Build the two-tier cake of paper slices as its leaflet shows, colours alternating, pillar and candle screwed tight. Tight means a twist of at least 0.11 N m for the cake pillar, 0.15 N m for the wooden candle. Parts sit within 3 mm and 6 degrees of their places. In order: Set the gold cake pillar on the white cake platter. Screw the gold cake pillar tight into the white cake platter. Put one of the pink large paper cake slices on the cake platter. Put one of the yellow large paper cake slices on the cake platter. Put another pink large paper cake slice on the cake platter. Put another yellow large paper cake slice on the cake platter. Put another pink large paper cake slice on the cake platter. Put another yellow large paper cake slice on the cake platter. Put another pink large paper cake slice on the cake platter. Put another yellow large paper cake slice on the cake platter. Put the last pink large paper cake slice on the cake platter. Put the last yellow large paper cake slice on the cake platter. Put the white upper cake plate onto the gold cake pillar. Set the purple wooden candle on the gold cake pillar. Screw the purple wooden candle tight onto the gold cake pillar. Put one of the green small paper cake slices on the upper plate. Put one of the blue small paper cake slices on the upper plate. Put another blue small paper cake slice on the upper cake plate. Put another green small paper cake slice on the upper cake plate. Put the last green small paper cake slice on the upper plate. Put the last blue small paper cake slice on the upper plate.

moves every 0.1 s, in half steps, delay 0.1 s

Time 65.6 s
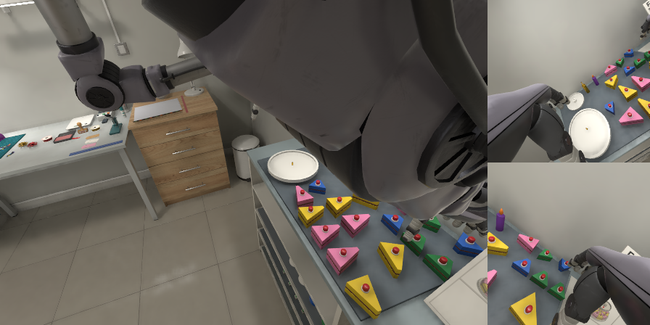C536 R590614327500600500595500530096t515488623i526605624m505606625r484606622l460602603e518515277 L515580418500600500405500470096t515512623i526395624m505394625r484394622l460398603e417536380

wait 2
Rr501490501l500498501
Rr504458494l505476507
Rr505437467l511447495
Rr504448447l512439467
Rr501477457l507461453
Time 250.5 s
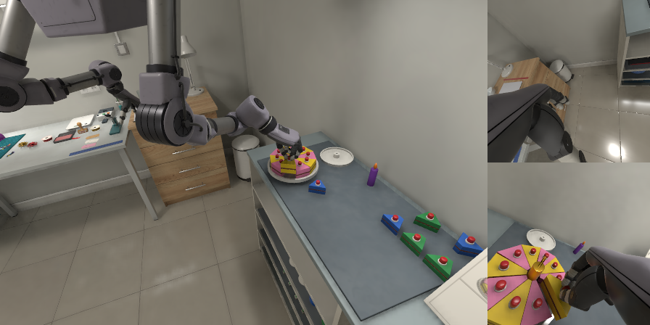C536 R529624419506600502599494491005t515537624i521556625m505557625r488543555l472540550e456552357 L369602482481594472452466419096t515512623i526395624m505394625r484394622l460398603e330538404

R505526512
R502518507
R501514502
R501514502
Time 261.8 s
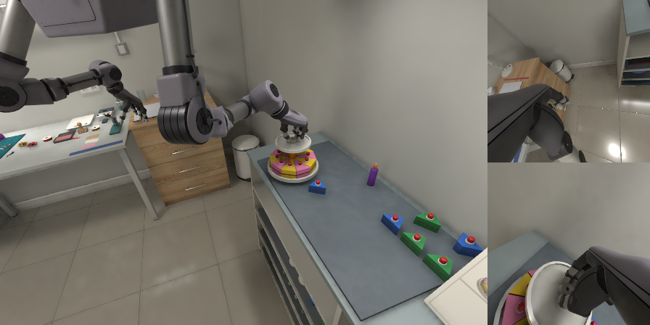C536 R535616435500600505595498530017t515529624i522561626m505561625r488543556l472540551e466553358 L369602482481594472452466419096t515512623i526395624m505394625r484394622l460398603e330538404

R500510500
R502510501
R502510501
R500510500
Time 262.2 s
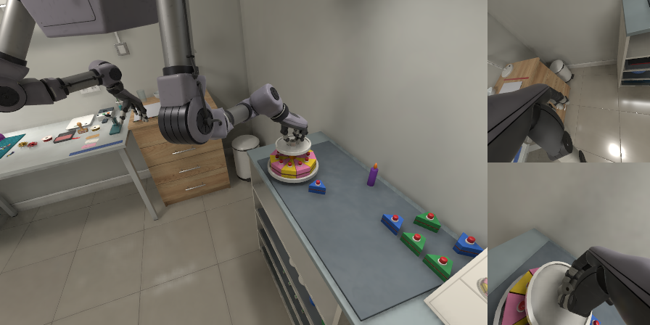C536 R536618435500600505595498530017t515529624i522561626m505561625r488543556l472540551e466554359 L369602482481594472452466419096t515512623i526395624m505394625r484394622l460398603e330538404

R500512500
R500512500
R500510500t500511497i499492497m500496499
R500510500
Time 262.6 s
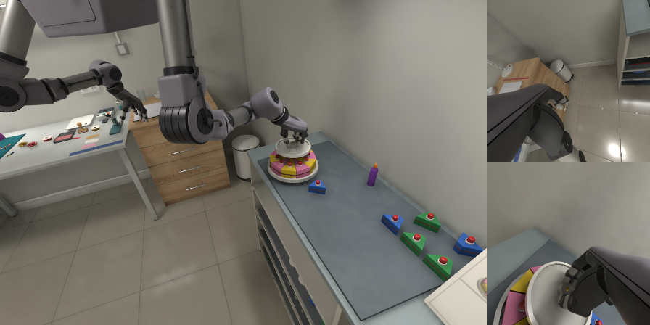C536 R536621435500600505595498530017t515529624i522561626m505561625r488543556l472540551e466554360 L369602482481594472452466419096t515512623i526395624m505394625r484394622l460398603e330538404

R500510500
R500508500
R501506498
R500498500
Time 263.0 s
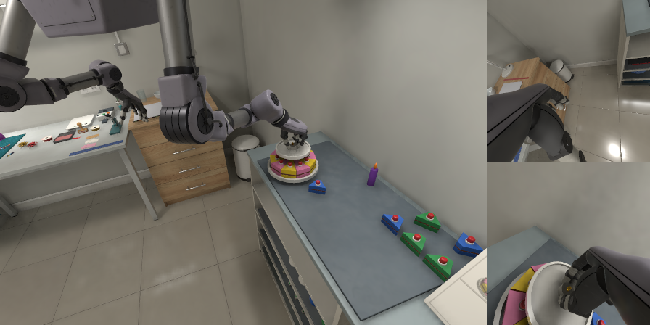C536 R536623435501600505595498530017t514528624i522560625m505561625r488543556l472540551e466554360 L369602482481594472452466419096t515512623i526395624m505394625r484394622l460398603e330538404

R501498498
Rt502512497
hold
R500500500
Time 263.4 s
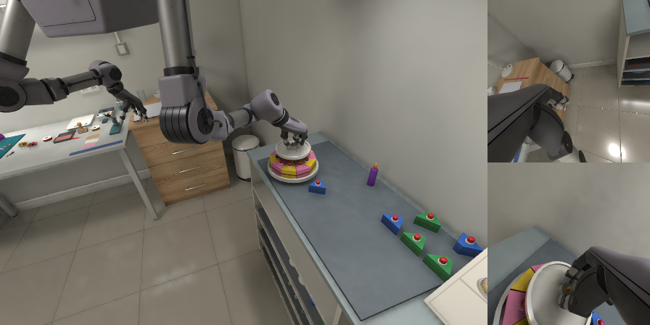C536 R536622435500600505595498530017t514528624i522560625m505561625r488543556l472540551e466554360 L369602482481594472452466419096t515512623i526395624m505394625r484394622l460398603e330538404

hold
Rt502510498i500494498
R501500498t501504499i500498499m500499499
Rt500499500i500501500m500501500
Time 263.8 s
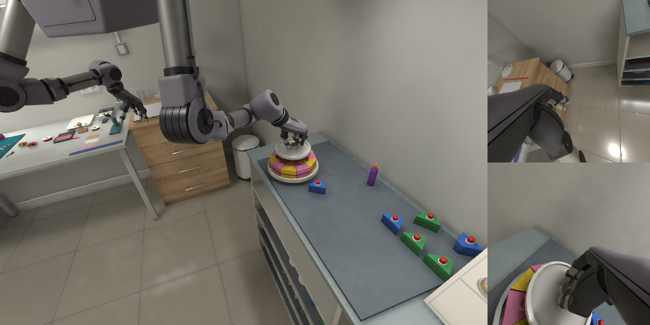C536 R536622435500600505595498530017t514528624i522560625m505561625r488543556l472540551e466554360 L369602482481594472452466419096t515512623i526395624m505394625r484394622l460398603e330538404

hold
Rm500501500
Rt500499500i500501500m500501500
Rt500498500i500502500m500503500
Rt500494500i501508500m500507500r500499502l500499502
Ri501509500m500507500r500499505l500499504
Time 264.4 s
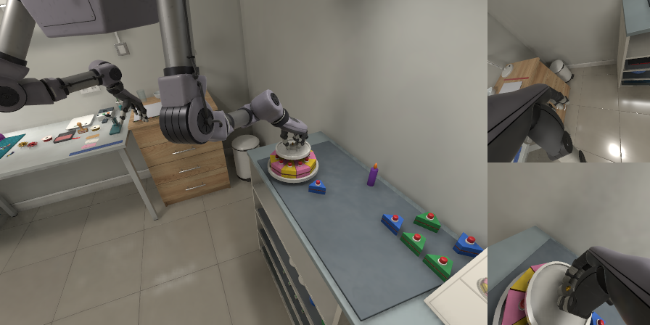C536 R536622435500600505595498530023t514525624i522563625m505564625r488543556l472540551e466554360 L369602482481594472452466419096t515512623i526395624m505394625r484394622l460398603e330538404

Rt501497500i501506500r500499506l501498505
Rt501501500r500499505l500498505
Rr500499505l500499504
Rr500499504l500500503
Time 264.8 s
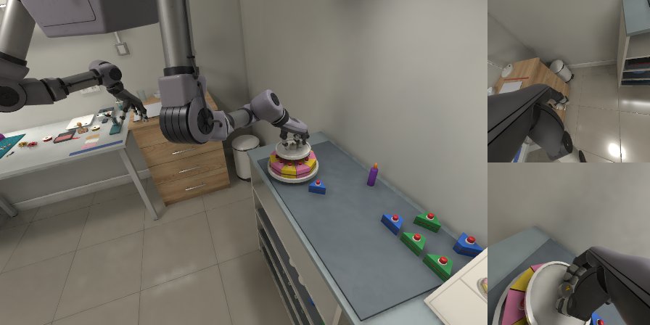C536 R536622435500600505595498530033t515522624i523570625m505570625r489541562l473537557e467554360 L369602482481594472452466419096t515512623i526395624m505394625r484394622l460398603e330538404

Rt500501500r500499503
hold
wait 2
R500498500498496499500
R498494499498490499500
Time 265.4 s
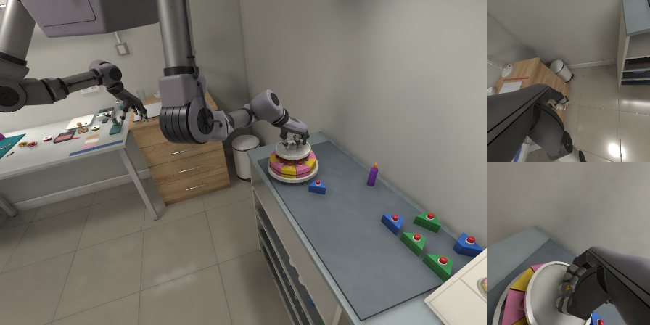C536 R536622435500600505595498530032t515523624i523570625m505570625r489540566l473538559e467554360 L369602482481594472452466419096t515512623i526395624m505394625r484394622l460398603e330538404

R498486499498480501500
R498480499496472501500
R500478500496470499500
R498480499496470499500
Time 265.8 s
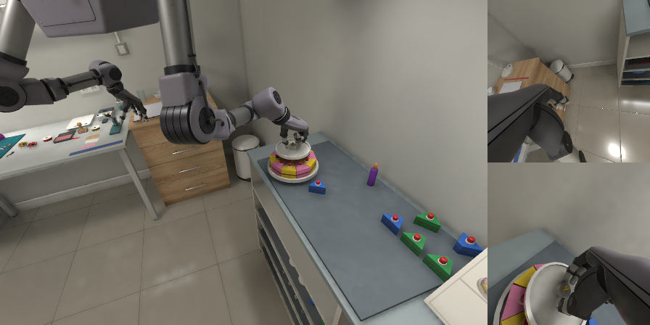C536 R535620435500600503590499543032t515523624i523570625m505570625r489540566l473538559e468553357 L369602482481594472452466419096t515512623i526395624m505394625r484394622l460398603e330538404

R499482498496474501500
R500486500498478501500
R500490500500484500500
R498494499500490500500
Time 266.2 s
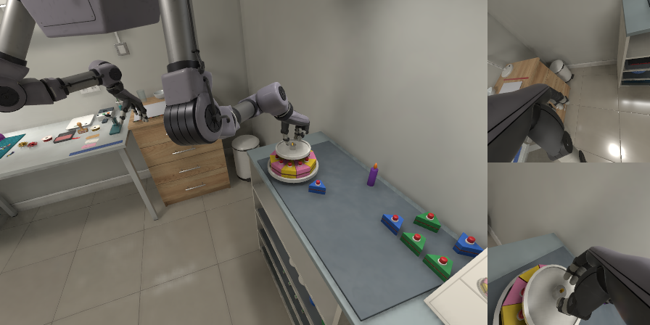C536 R535616434500600500580500560032t515523624i523570625m505570625r489540566l473538559e472551352 L369602482481594472452466419096t515512623i526395624m505394625r484394622l460398603e330538404

R498496499498494499500
R499498502
R499500502500498500500
hold
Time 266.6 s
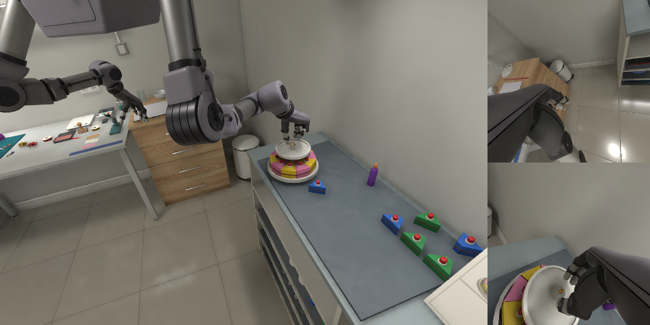C536 R535615434500600499577500564032t515523624i523570625m505570625r489540566l473538559e473550351 L369602482481594472452466419096t515512623i526395624m505394625r484394622l460398603e330538404

hold
R515502492
R534504482
R557506474500496500500
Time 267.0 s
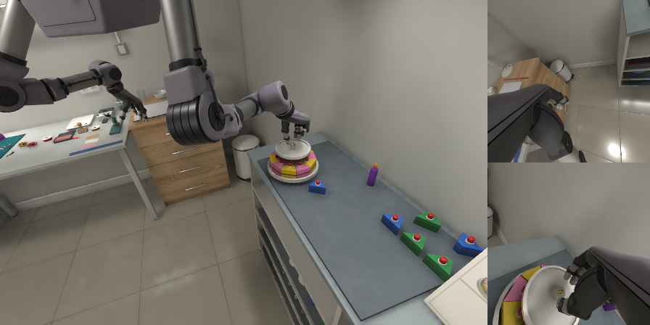C536 R536615434500600500576500565032t515523624i523570625m505570625r489540566l473538559e475550350 L369601482481594472452466419096t515512623i526395624m505394625r484394622l460398603e330538404

R576508467
R587506462500496500500
R590504459500496500500
R591506457500496500500
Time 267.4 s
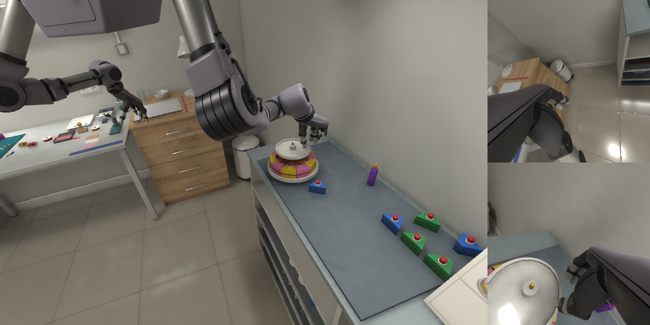C536 R551617427500600499574501567032t515523624i523570625m505570625r489540566l473538559e493543345 L369602482481594472452466419096t515512623i526395624m505394625r484394622l460398603e330538404

R588506454500494500500
R585508455501494498500
R587508456501496498500
R587508456500496500500
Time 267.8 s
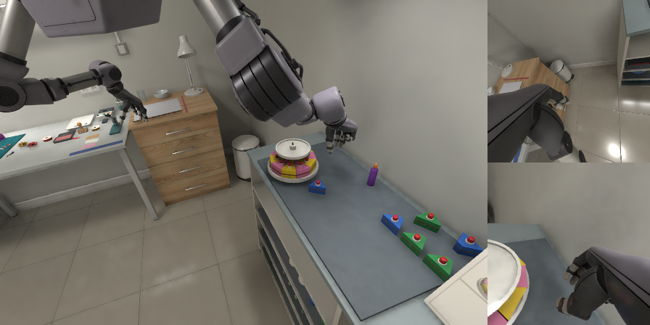C536 R571618417500600500572501570032t515523624i523570625m505570625r489540566l473538559e509533342 L369602482481594472452466419096t515512623i526395624m505394625r484394622l460398603e330538404

R588506458500496500500
R582506460501496498500
R569506467
R555508474498498499500
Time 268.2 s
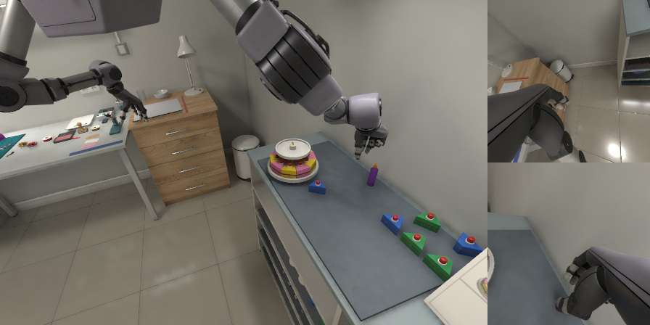C536 R590620408500600500569500572032t515523624i523570625m505570625r489540566l473538559e520529346 L369602482481594472452466419096t515512623i526395624m505394625r484394622l460398603e330538404

R538508482498498499500
R520510489500498500500
R508512494
R501512496
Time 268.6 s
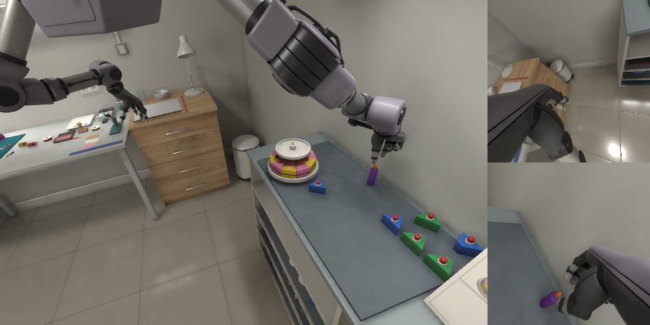C536 R599622404500600500568500573032t515523624i523570625m505570625r489540566l473538559e524529351 L369602482481594472452466419096t515512623i526395624m505394625r484394622l460398603e330538404

R500508500
R500504500
R500502500
hold
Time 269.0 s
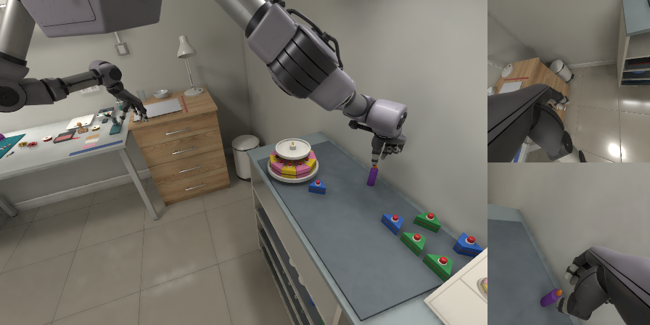C536 R599623403500600500568500573032t515523624i523570625m505570625r489540566l473538559e524530353 L369602482481594472452466419096t515512623i526395624m505394625r484394622l460398603e330538404

hold
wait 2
R500516500
R500532500
R498544501
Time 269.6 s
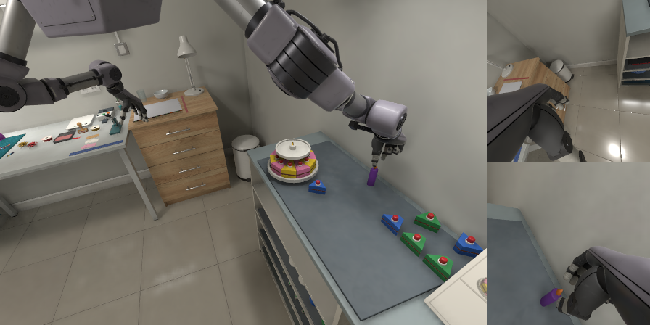C536 R599625403500600500568500573032t515523624i523570625m505570625r489540566l473538559e524531354 L369602482481594472452466419096t515512623i526395624m505394625r484394622l460398603e330538404

R498546499
R500538500
R500526500
R500514500
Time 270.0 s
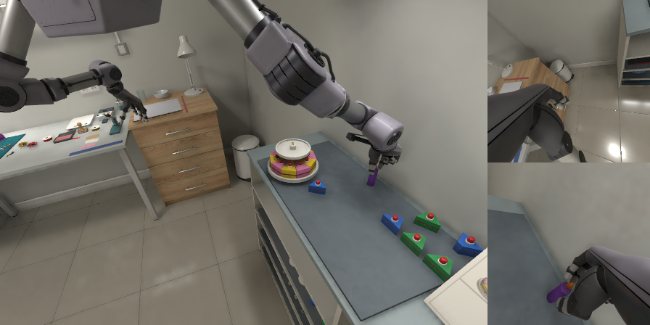C536 R599634403500600500568500573032t515523624i523570625m505570625r489540566l473538559e523537362 L369602482481594472452466419096t515512623i526395624m505394625r484394622l460398603e330538404

R500508500
hold
hold
hold
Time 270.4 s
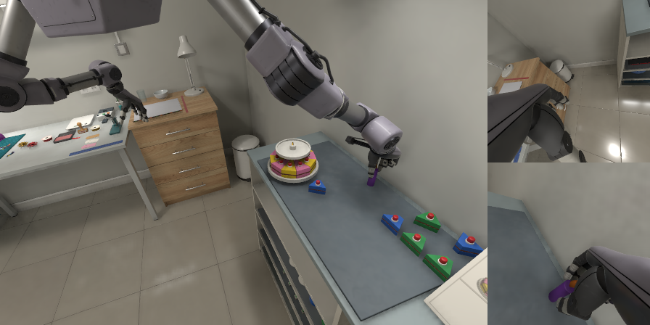C536 R599636403500600500568500573032t515523624i523570625m505570625r489540566l473538559e523538365 L369602482481594472452466419096t515512623i526395624m505394625r484394622l460398603e330538404

hold
R499500502
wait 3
Rt500504500i500497500m500496500
Rt500505500i500495500m500495500
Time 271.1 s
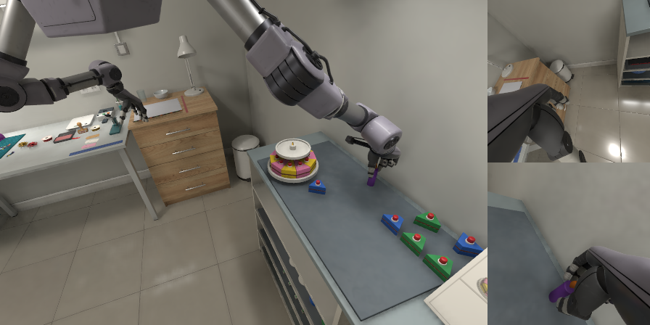C536 R599636404500600500568500573032t515523624i523570625m505570625r489540566l473538559e523538365 L369602482481594472452466419096t515512623i526395624m505394625r484394622l460398603e330538404

Rt500505500m500495500
Rt500505500i500495500m500495500
Rt500504500i500495500m500495500
Rt500504500i500495500m500494500
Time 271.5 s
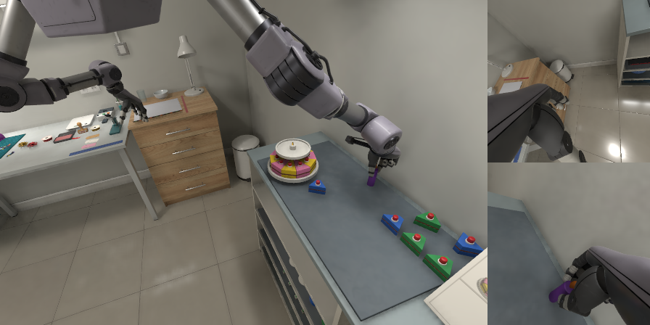C536 R599636404500600500568500573019t515529625i522564625m505564626r489540566l473538559e523538365 L369602482481594472452466419096t515512623i526395624m505394625r484394622l460398603e330538404

Rt500499500i500497500m500499500
Rt500506498m500498498
R498500499t501511497i500497499m500496498r500500498l500500498
Rt501515495i500495498m500494497r500500497
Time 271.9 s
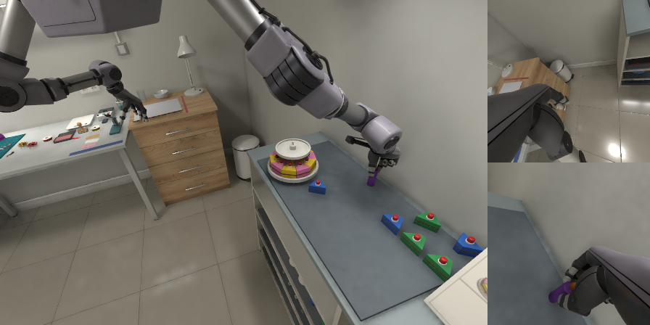C536 R599636404500600500568500573017t515530624i522562626m505562625r489540566l473538559e523538365 L369602482481594472452466419096t515512623i526395624m505394625r484394622l460398603e330538404

Rl500500497
Rt501513497i499493498m500493498r500500497
Rt501512497m500493497r500500497l500500498
Rl500500498
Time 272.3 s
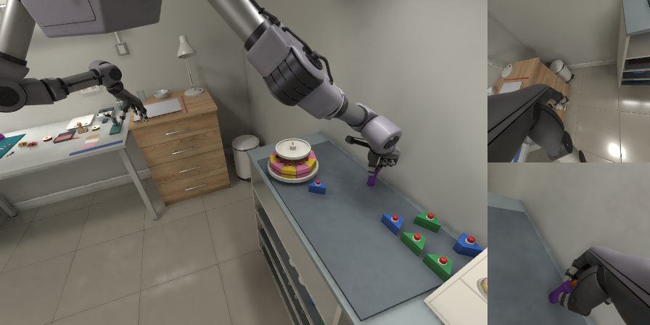C536 R599636404500600500568500573016t515532624i522563625m505562626r489540562l473538556e523538364 L369602482481594472452466419096t515512623i526395624m505394625r484394622l460398603e330538404

Rm500493497r500500497l500500498
R500490500
R500472500r500501497l500501498
R495454503500486500500
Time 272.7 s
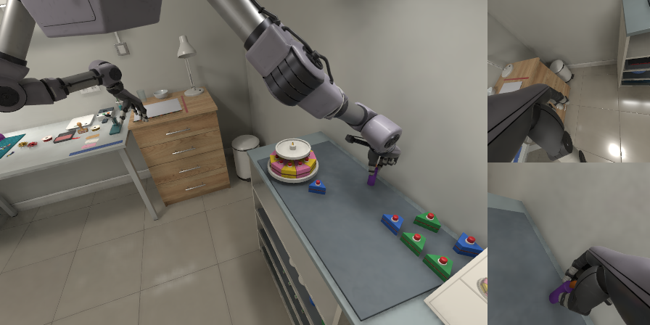C536 R598635404500600500568500573015t515531624i522562625m505562625r489540559l473538554e522538363 L369601482481594472452466419096t515512623i526395624m505394625r484394622l460398603e330538404

R484440506500462500500
R467438514500444500500r500501499l500501498
R452446524500436500500
R439458531501432502500
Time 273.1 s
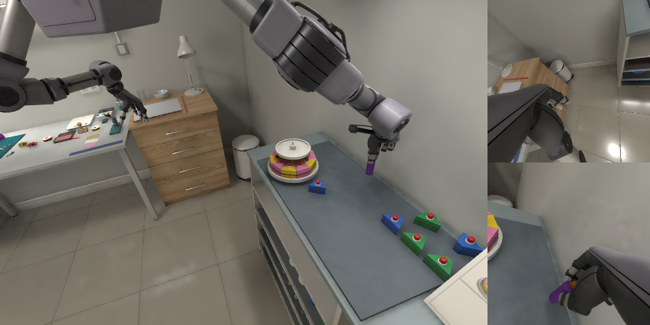C536 R594622406501600499543500590015t515531624i522562625m505562625r488541557l472539552e526527353 L369602482481594472452466419096t515512623i526395624m505394625r484394622l460398603e330538404

R433466533501434502500r500501499l500501500
R432472535501434502500
R432474535499434502500
R434474536501432502500
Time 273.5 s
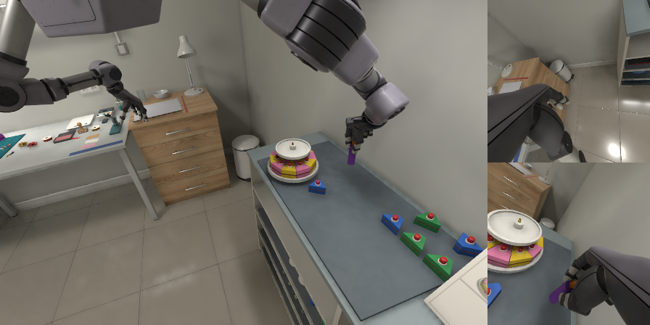C536 R579616412501600499495501600015t515531624i522562625m505562625r488543556l472540551e531519349 L369602482481594472452466419096t515512623i526395624m505394625r484394622l460398603e330538404

R433474533501434502500
R433474533499434502500
R433476531499434502500
R433476533501432502500
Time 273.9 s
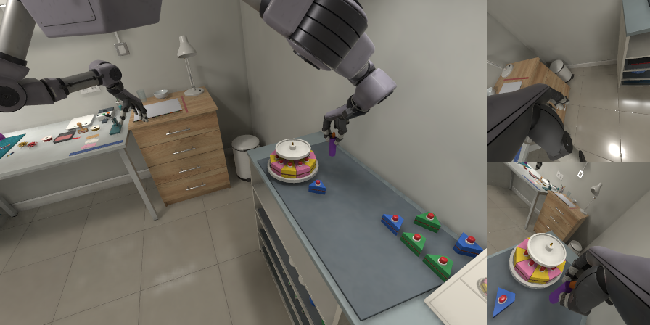C536 R565610419501600499448501586015t515531624i522562625m505562625r488543556l472540551e532519351 L369602482481594472452466419096t515512623i526395624m505394625r484394622l460398603e330538404

R433478533499434502500
R435478534499436502500
R432474537499434502500
R436474534500436500500
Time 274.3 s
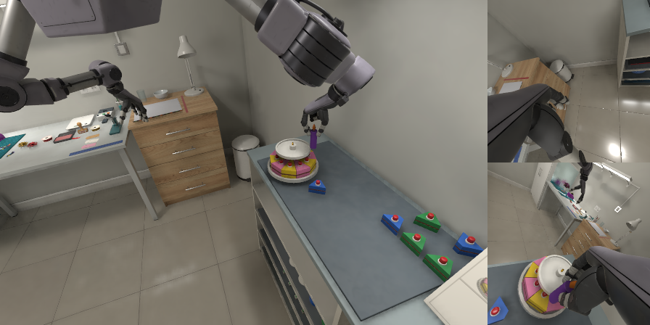C536 R550605426500600499414500550015t515531624i522562625m505562625r488543556l472540551e529526356 L369602482481594472452466419096t515512623i526395624m505394625r484394622l460398603e330538404

R443478532500442500500
R451482528499450502500
R461488520499462502500
R473496513499472502500
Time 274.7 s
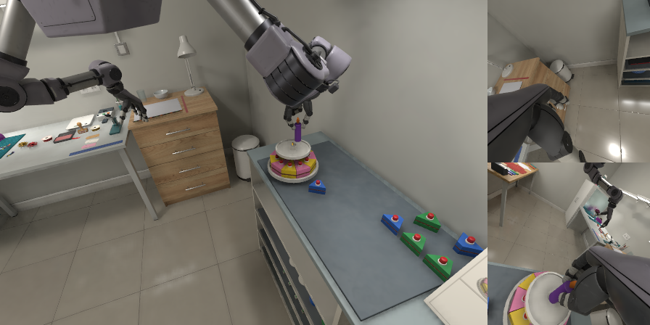C536 R538601432500600500401500513015t515531624i522562625m505562625r488543556l472540551e523538365 L369601482481594472452466419096t515512623i526395624m505394625r484394622l460398603e330539404

R485504508499480502500
R492508506500490500500
R498508501500496500500
R500506500
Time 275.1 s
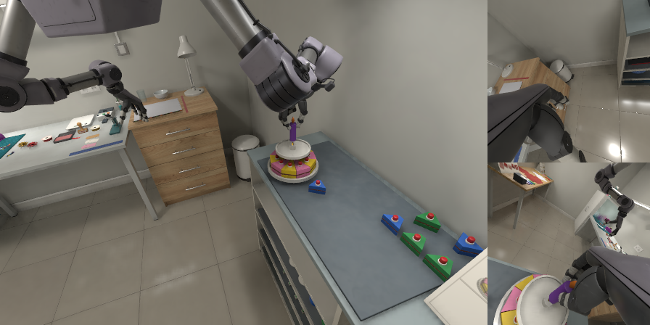C536 R535601434500600500400500500015t515531624i522562625m505562625r488543556l472540551e518544370 L369602482481594472452466419096t515512623i526395624m505394625r484394622l460398603e330538404

hold
hold
hold
R500502500498500499500
R501504502496500501500
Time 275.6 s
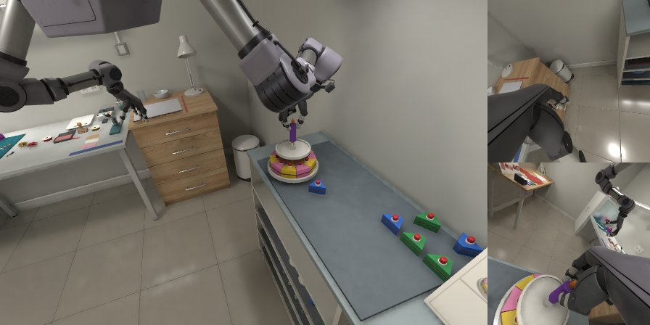C536 R535602434500600500400500500015t515531624i522562625m505562625r488543556l472540551e518544371 L369602482481594472452466419096t515512623i526395624m505394625r484394622l460398603e330538404

R501504504496500501500
R501506502
R502506501
R500506500
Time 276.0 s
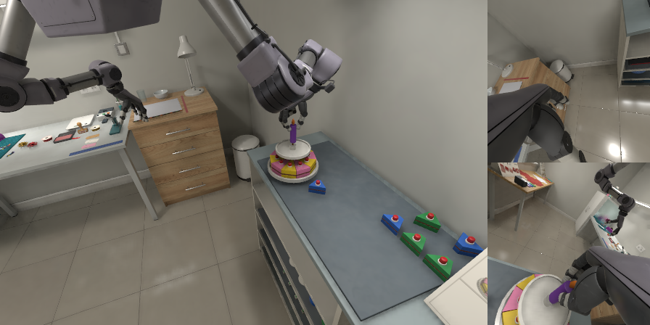C536 R536603434500600497400500500015t515531624i522562625m505562625r488543556l472540551e516546374 L369602482481594472452466419096t515512623i526395624m505394625r484394622l460398603e330538404

R500506500
R500508500
R499510502
R499512502
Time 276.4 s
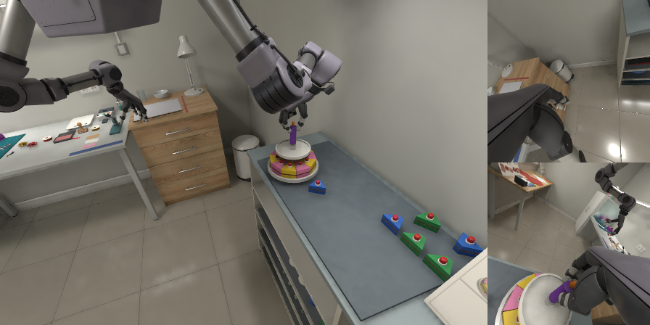C536 R536605434499600497400499500015t515531624i522562625m505562625r488543556l472540551e516546374 L369602482481594472452466419096t515512623i526395624m505394625r484394622l460398603e330538404

R500508500
R500500500m500494498
hold
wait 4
R502500501500528500500
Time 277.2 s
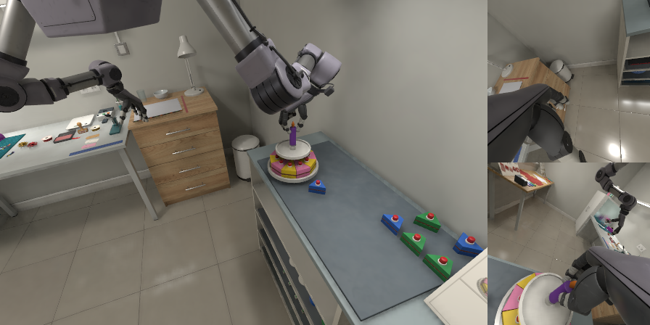C536 R535606435500600497400500500015t515531624i522562625m505562625r488543556l472540551e515547375 L369602482481594472452466419096t515512623i526395624m505394625r484394622l460398603e330538404

R502500501500558500500t502516496i499491497m500493498
R501502498500582500500t502516495m500493497
R501502498501602498500m500492497
R503502497501608498500i499490497
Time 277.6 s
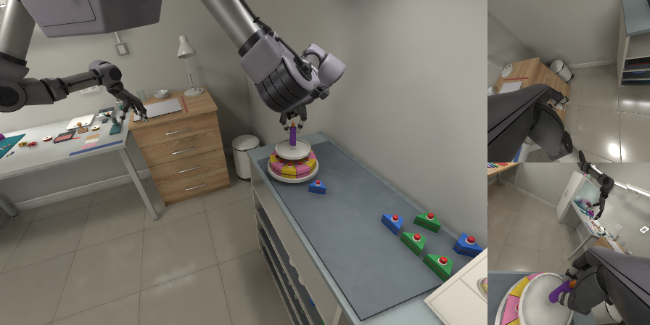C536 R535606434499600497407500537015t515532624i522562625m505562625r488543556l472540551e519540364 L369602482481594472452466419096t515512623i526395624m505394625r484394622l460398603e330538404

R503502497502608501500
R504502495502606499500
R502502494502604499500
R501502496502600499500
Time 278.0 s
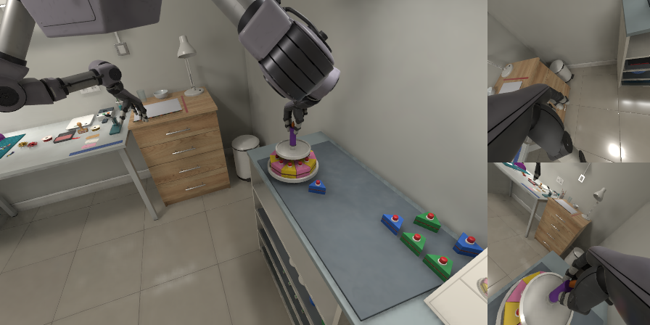C536 R535606434497600498463501593015t516533624i522563626m505562625r488543556l472540551e519527344 L369602482481594472452466419096t515512623i526395624m505394625r484394622l460398603e330538404

R501502498501600498500
R501502498501602498500
R501502496501606496500t500515495i499489496
R499502496499608496500
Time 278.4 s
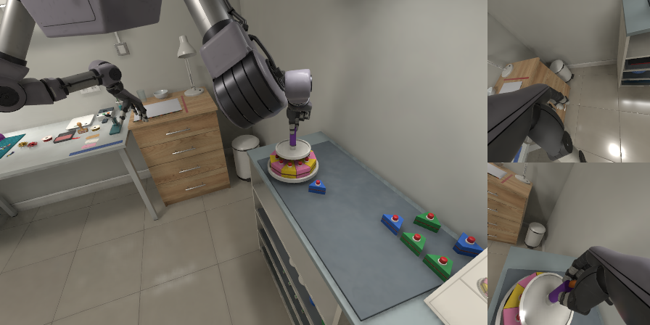C536 R535606434496600501537500593015t516532624i522563626m505561625r488543556l472540551e497537339 L369601482481594472452466419096t515512623i526395624m505394625r484394622l460398603e330538404

R499502496499612498500
R501502496498612499500
R501502496496610499500
R499502498496610499500
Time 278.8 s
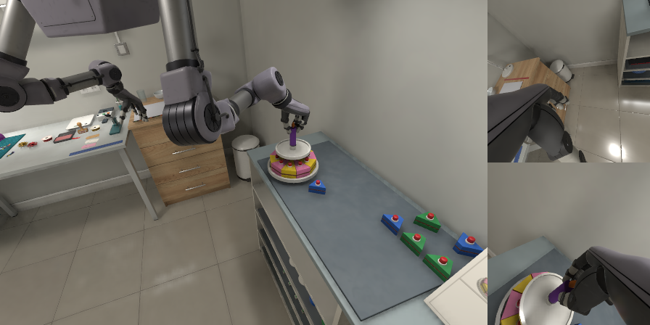C536 R535606434498600504593500537015t516532624i522562625m505561625r488543556l472540551e470552354 L369601482481594472452466419096t515512623i526395624m505394625r484394622l460398603e330538404

R499502498497608497500
R499502496496608499500
R501502498498608499500
R501502498498594499500
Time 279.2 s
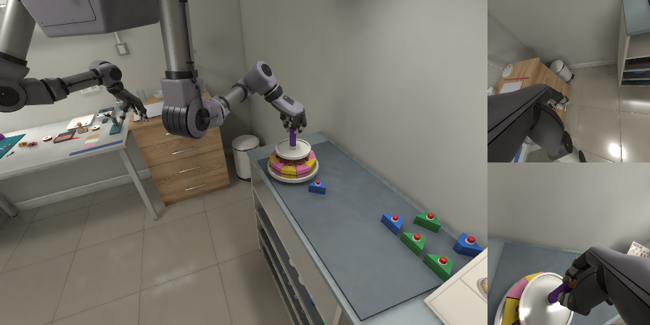C536 R535606435502600503590500456015t516531624i522562625m505560625r488543556l472540551e462559378 L369601482481594472452466419096t515512623i526395624m505394625r484394622l460398603e330538404

R499502498498572501500
R499502498498546501500
R499502498498520501500
hold
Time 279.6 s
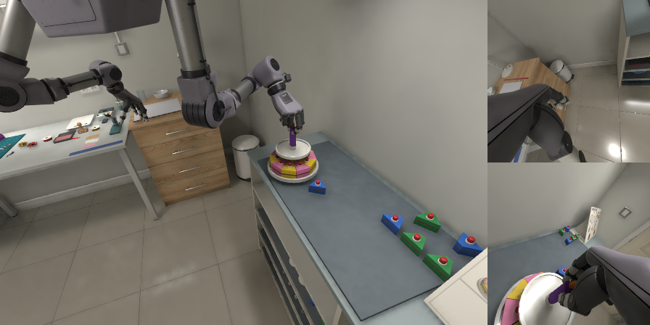C536 R535606435503600501552499415015t515531624i522562625m505560625r488543556l472540551e470561392 L369601482481594472452466419096t515512623i526395624m505394625r484394622l460398603e330538404

hold
R499500498500500500500
hold
hold
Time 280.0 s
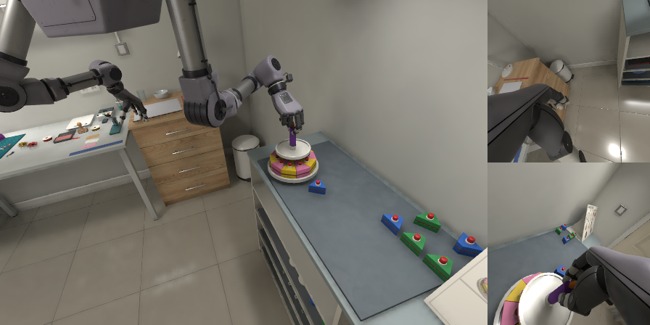C536 R535606435503600501550499413015t515531624i522562625m505560625r488543556l472540551e470561392 L369602482481594472452466419096t515512623i526395624m505394625r484394622l460398603e330538404

hold
R499502498500496500500t500514496i500493498m500495498
R499502496500494500500t500505499i500497499m500498499
R499502496499494502500t500499500i500501500m500501500
R499502496499488502500
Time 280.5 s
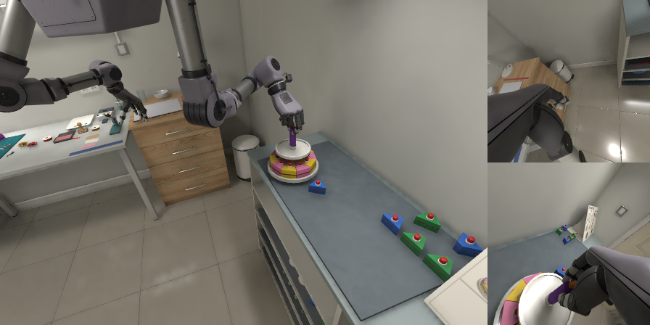C536 R535606435503600501552499414016t515530625i522562625m505560625r488543556l472540551e470561392 L369601482481594472452466419096t515512623i526395624m505394625r484394622l460398603e330538404

R499500498500466500500i500501500
R499500498500442500500t500500499i500501500m500502500
R501500498499418502500t500499500i500503500m500503500
R504500501499400502500t500496500i501506500m500507500r500499503l500499502
